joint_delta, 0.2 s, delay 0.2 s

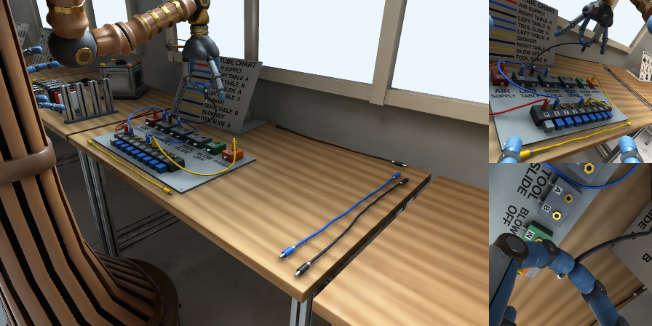R joints -96 23 89 110 -25 -108 8, 508 -52 206, 1 -1 -100, 99 -15 1, 0, tips 0 -8 164, 129 0 171, 0 10 164, -121 0 175. L joints 13 -56 33 98 126 -90 34, 122 298 244, 84 -55 2, -19 -26 95, 195, tips 0 110 179, 110 0 179, 0 -109 179, -109 0 179. Torso joints 622. Camera -220 -1006 505, 63 64 -44, 72 -70 0

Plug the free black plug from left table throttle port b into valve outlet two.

R461554498486450514599501t500505496i503500498m500492495r500500499 Lt500501500i500500500m500500500r499500500
